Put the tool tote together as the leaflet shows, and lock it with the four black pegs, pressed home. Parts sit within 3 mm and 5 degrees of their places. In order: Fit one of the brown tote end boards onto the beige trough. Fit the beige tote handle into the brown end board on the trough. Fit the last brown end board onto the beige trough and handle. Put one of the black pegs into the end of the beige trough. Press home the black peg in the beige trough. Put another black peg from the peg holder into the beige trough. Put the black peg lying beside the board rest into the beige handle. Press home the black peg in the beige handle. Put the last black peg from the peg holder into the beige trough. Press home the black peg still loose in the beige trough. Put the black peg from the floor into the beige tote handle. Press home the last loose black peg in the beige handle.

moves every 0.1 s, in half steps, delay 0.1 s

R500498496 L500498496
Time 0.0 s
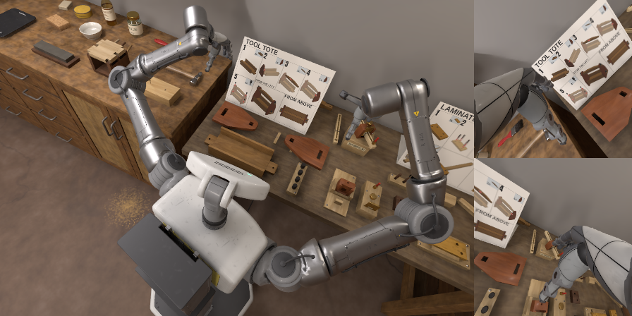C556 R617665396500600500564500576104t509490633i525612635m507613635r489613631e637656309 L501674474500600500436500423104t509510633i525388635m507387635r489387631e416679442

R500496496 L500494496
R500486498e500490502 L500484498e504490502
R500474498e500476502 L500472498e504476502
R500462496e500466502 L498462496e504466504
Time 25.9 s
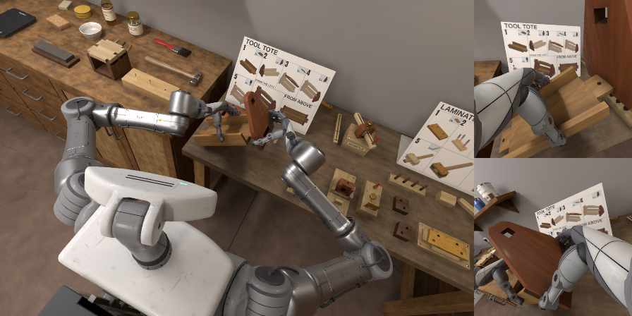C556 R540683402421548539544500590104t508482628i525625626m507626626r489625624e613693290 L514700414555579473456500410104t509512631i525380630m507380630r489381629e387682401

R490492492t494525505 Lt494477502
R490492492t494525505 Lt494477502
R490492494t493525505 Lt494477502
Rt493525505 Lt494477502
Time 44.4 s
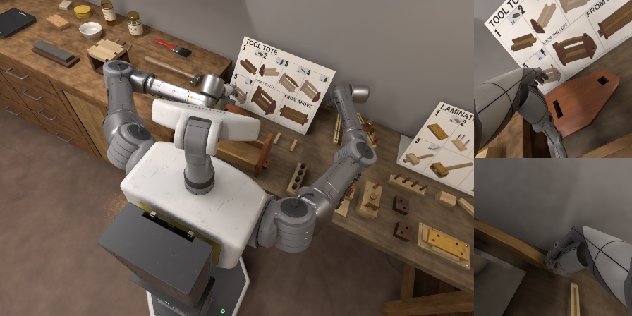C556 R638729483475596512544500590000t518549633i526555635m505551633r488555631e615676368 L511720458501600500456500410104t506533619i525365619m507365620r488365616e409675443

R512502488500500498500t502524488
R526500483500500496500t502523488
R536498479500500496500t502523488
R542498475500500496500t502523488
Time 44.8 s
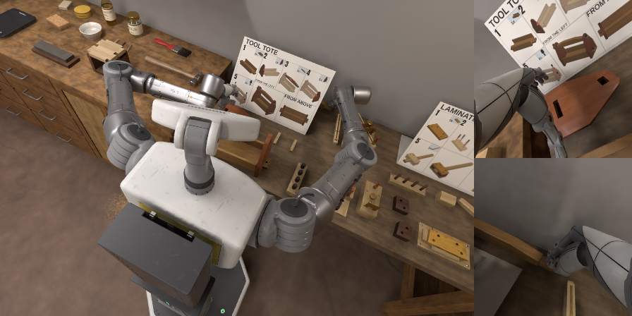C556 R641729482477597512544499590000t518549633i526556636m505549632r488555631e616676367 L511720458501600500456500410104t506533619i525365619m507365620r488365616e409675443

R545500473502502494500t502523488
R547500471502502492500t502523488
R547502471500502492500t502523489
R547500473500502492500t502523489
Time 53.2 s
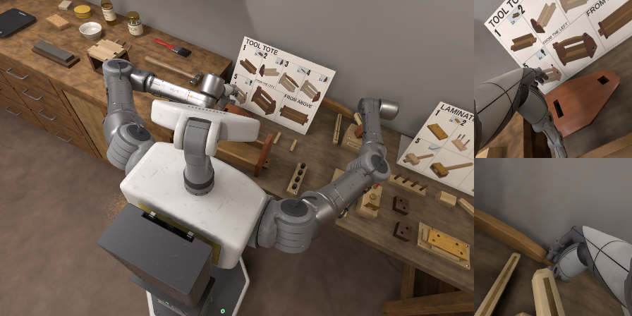C556 R672729465488598514546493588015t516535634i525565635m507567636r488567631e624677358 L511720458500600500456500410104t506533619i525365619m507365620r488365616e410674443

R541504471502504496500
R541504467500504498500
R541504465500504498500
R541504463500506498500
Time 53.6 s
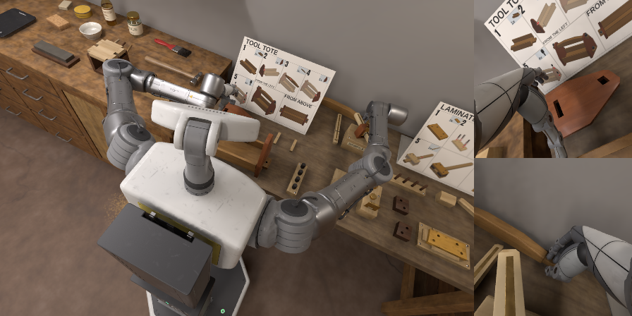C556 R679730460490598516548491587014t516535634i525565635m506566636r488567631e626676356 L511720458500600500456500410104t506533619i525365619m507365620r488365616e410674443

R539504463m500501500
R533504469500504500500
R527504473500504498500
R514502480m500500501
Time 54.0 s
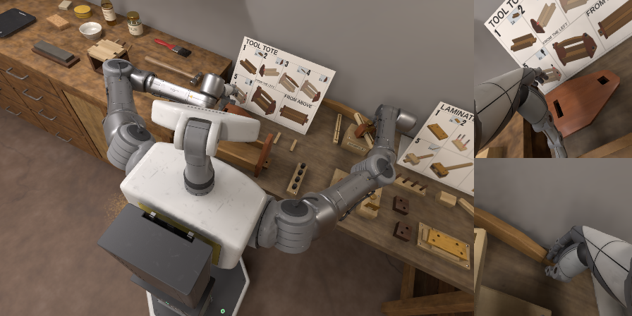C556 R688730454491598517550490586014t516535634i525565635m506566635r488567631e627676354 L511720458500600500456500410104t506533619i525365619m507365620r488365616e410674443

R504502488
L500498498
Rm500500501
hold
R498504486498504502500
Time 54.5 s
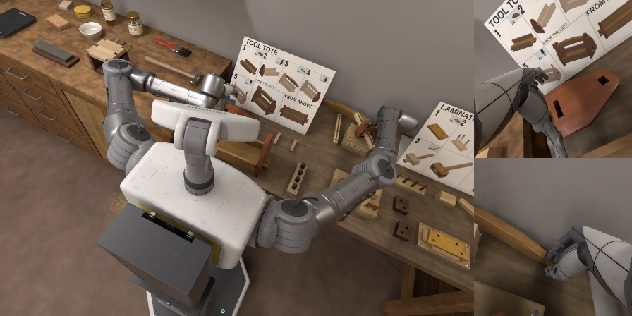C556 R690730453492598517551489586014t516535634i525565635m506566635r488567631e627676353 L511720458500600500456500410104t506533619i525365619m507365620r488365616e410674443

R498504478498506504500
R501504470496506504500
R501504464496508506500e516498474
R501504462496508506500
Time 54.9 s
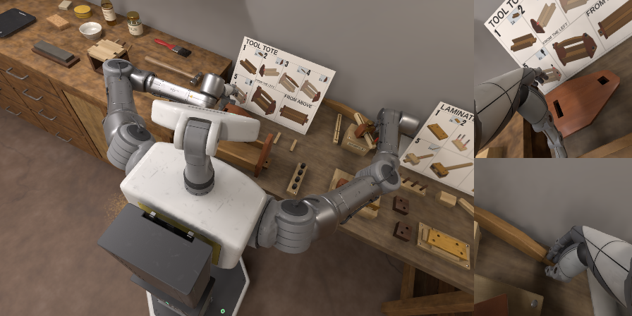C556 R690729449491598516554492584015t516535634i525565635m507568636r488567631e630677349 L511720458500600500456500410104t506533619i525365619m507365620r488365616e410674443

R503504462496508506500m500498499
R501504466496508506500m500497499
R499504472496506506500
R498504482
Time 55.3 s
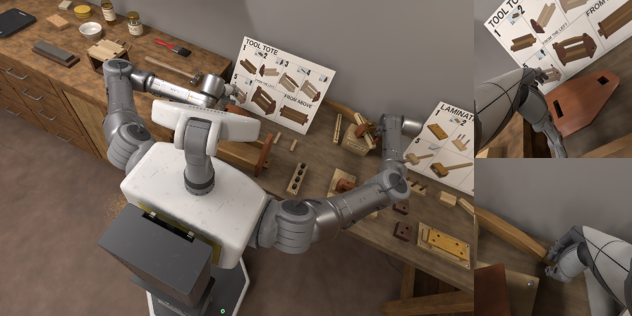C556 R691729443488598515559495580015t516535634i525565635m507567636r488567631e634676341 L511720458500600500456500410104t506533619i525365619m507365620r488365616e410674443

R498502492t500499500i500501500
R498492496
R496478498t500498500i500503500m500500499r500502500
R488460508498502498500t499497500i500504500m500503499r500503500
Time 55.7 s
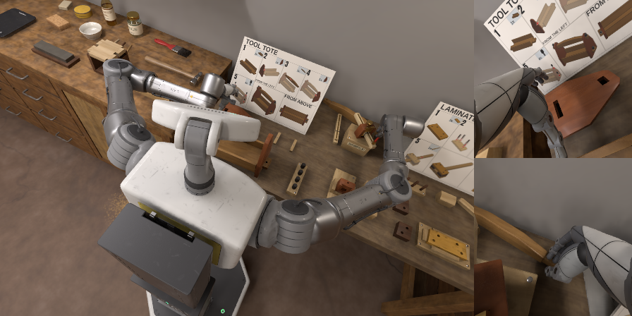C556 R691729442487598514560497580016t516534634i525566635m507566636r488567631e635676340 L511720458500600500456500410104t506533619i525365619m507365620r488365616e410674443

R476452522496502496500t500498500i500502500m500502499 L498502498
R459466537492502492500t499496500i500504500m500505500r500504500 L500522504
R447486551490504490500t500498500i500502500m500503500r500502500 L502544508500502500500
R443498559488506490500t499495500i500505500m500506500r500505500 L502554506
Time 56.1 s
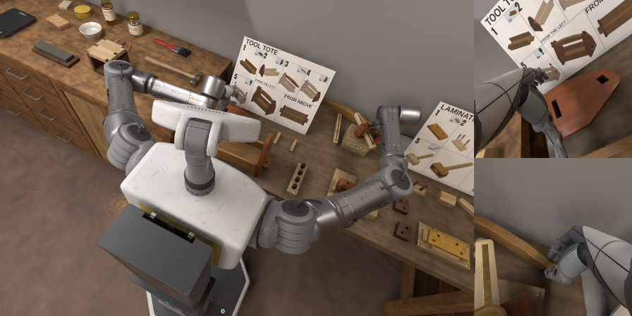C556 R685721448491599510561498579024t515531634i525571635m507570635r488571631e634673342 L511723458500600500456500410104t506533619i525365619m507365620r488365616e410675443

R445500555488506488500t500498500i500502500m500502500r500502500 L500552502
R451498545490504488500t499496500i500504500m500504500r500505500 L498542500
R461498533492502492500t499496500i500504500m500504500r500504500 L498530496
R478498518496502496500 L500516496
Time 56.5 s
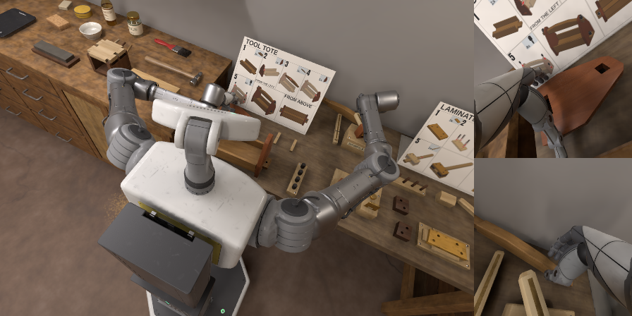C556 R675722458499600503564499577030t515528634i525574635m507574635r488575631e628673354 L512733459499600500455499411104t506533619i525365619m507365620r488365616e410682441

R490498504
hold
hold
hold
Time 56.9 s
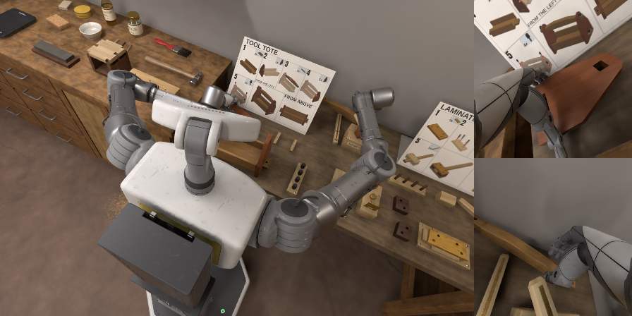C556 R673722461500600501565499576037t514524634i525577635m507578635r488578631e626673357 L512735459500600500455500411104t506534618i525365619m507365620r488365616e410684441

hold
L498500500
Lt500499501
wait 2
R492510510500502500500t500499500i500501500r500501500
R488522522500504500500 Lt500499500
R490526518
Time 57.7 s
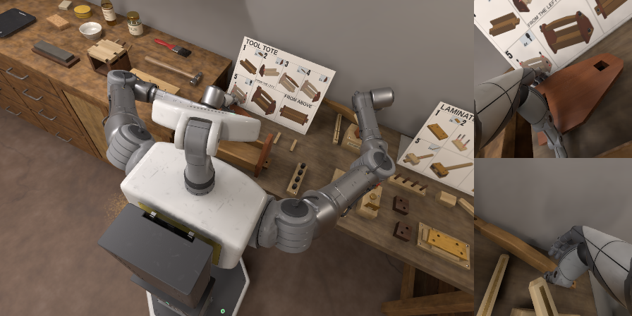C556 R673722461500600501565499576037t514524634i525577635m507578635r488578631e625673358 L512735459499600500455500411104t506533619i525365619m507365620r488365616e410684441

R494526506500502500500
R498524498 L500498498
R498520496
R498518496
